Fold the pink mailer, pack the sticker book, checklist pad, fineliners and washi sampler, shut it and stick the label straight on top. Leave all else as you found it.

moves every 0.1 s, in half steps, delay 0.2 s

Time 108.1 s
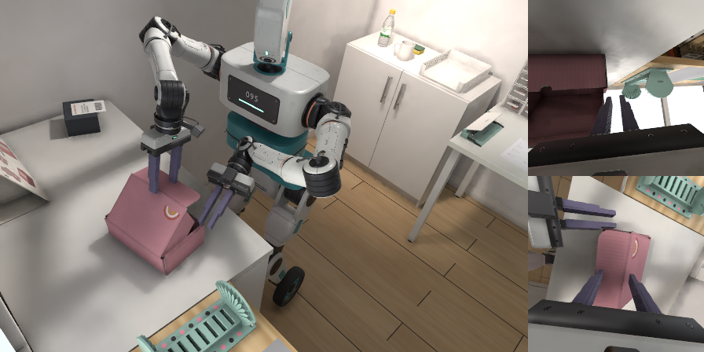C542 R454704456489598485443482420060e440636538 L483722438460545420590505458015e562668440

L479500483553520481500e561476504
L480504487553518481500
L482514495553518481500
L484526502553520481500
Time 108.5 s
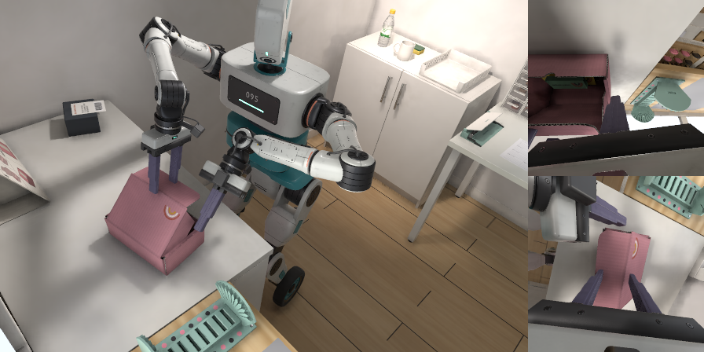C542 R454704456489598485443482420060e440636538 L479721434461577450585511449000e575663441

L488532508547518483500
R500508500 L488532510536514488500
R501526502 L494530508519508495500
R500542500 L501522502506502498500
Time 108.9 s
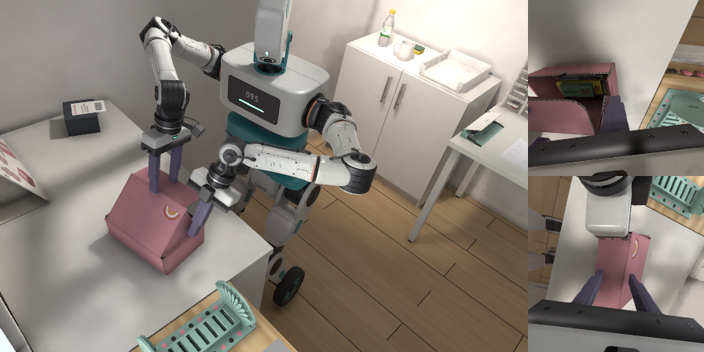C542 R454704456489598485443482420061e440636538 L476726435468594487580520444000e571667440

R498548494 L502518501
R493546490
R489540482
R486530479
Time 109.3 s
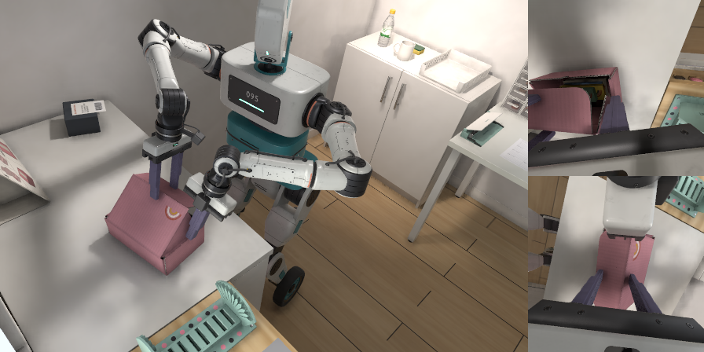C542 R454712455489598485443482420061e438639536 L475727435468594492579522443000e571668440

R486524481
R490520486
R494522493
R498526499
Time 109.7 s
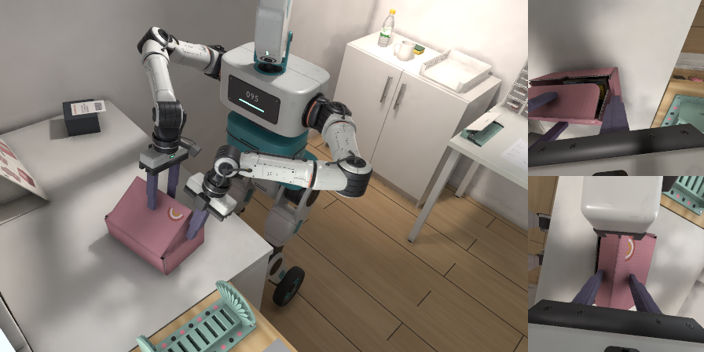C542 R452718452489598486443482419061e438643533 L475727435468594492579522443000e571668440

R501534504
R508532512503500497508
R518512528510500493500
R525500537518500489500
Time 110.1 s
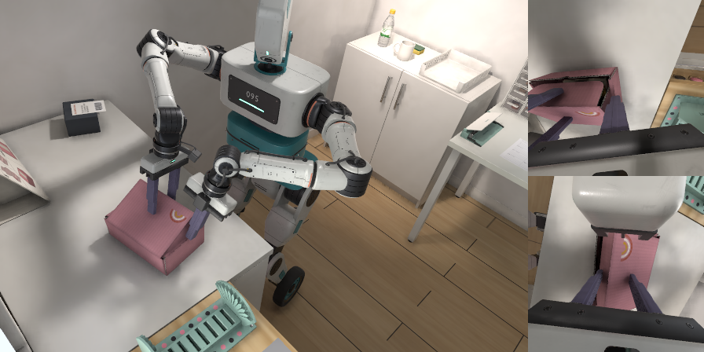C542 R453722453489598485444481420062e437644534 L475727435468594492579522443000e571668440

R523512529521500486500
R514530515519500486500e507526479
R508534506
R503530503
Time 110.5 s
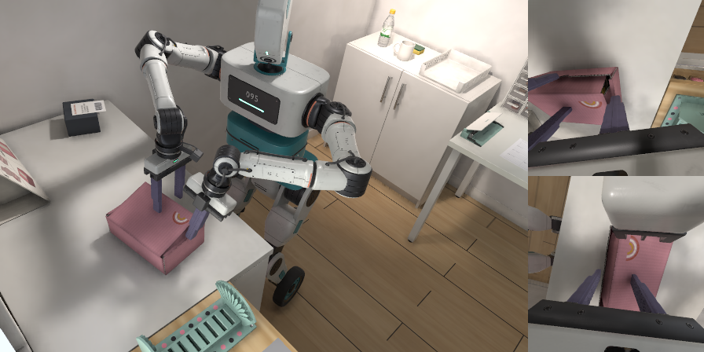C542 R457724459496600496442495418070e437647532 L475727435468594493579523443000e571668440

R501522502
R500516500
hold
hold
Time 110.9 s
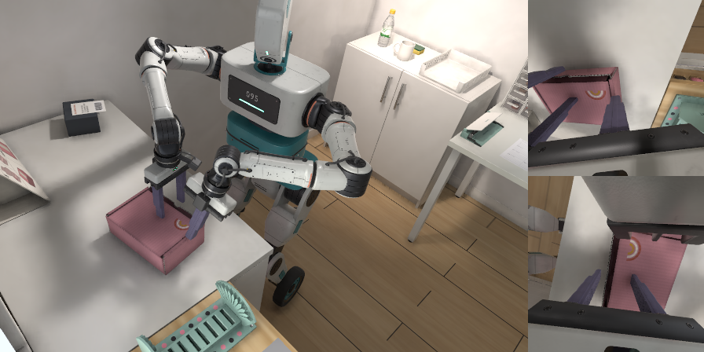C542 R457730460498600499443498418070e437648531 L475727435468594493579523443000e571668440

R490456507
R479412521
R453418546
R429458572502500499503
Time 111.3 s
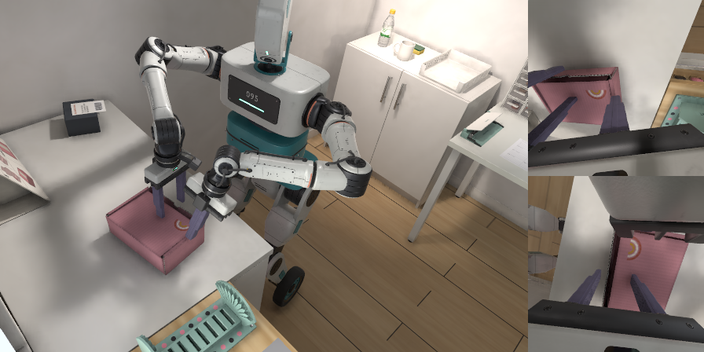C542 R456723461498600499443498418070e436644534 L475727435468594493579523443000e571668440

R412482585e435476587
R411492589500502500500e438482596
R411494591493506504495e440484610
R409494590486510510500e446488625
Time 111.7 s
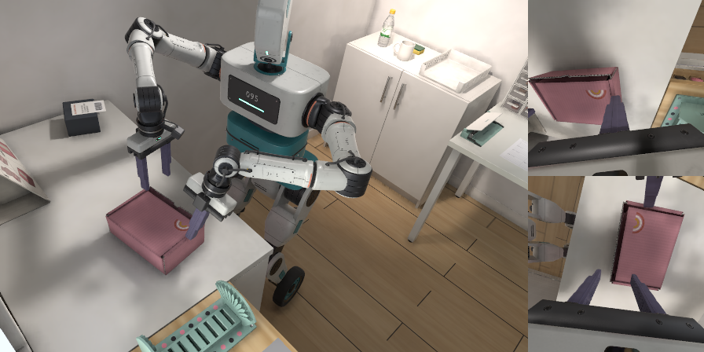C542 R440714477498600498442498418073e422639553 L475727435468594493579523443000e571668440

R409496590483512513500e456496631
R411498589483512513506e463508635
R413494589483512513500
R415494590481514514500e472554637
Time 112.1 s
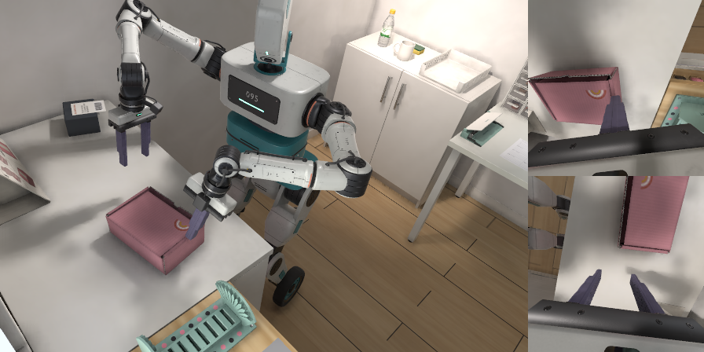C542 R421713497491599487437484424068e411638582 L475727435468594493579523443000e571668440

R417496596481514514500e479576639
R420500599483512513500e490598634
R425502604483514513500
R430506607483514515500
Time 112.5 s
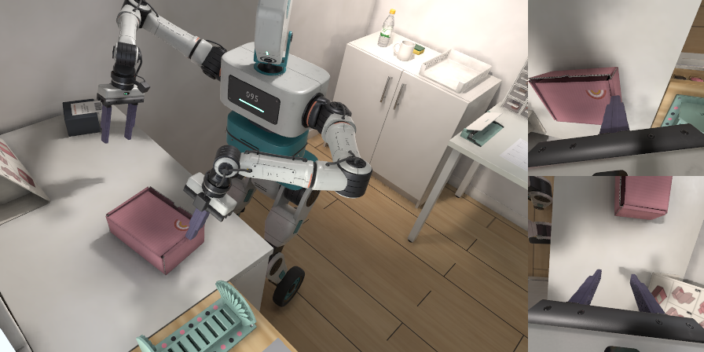C542 R403712517479594473433466434068e407654613 L475727435468594493579523443000e571668440

R438508611483514515500
R443512614483514513500
R448514617483514513500
R454514619483514515500e597652558
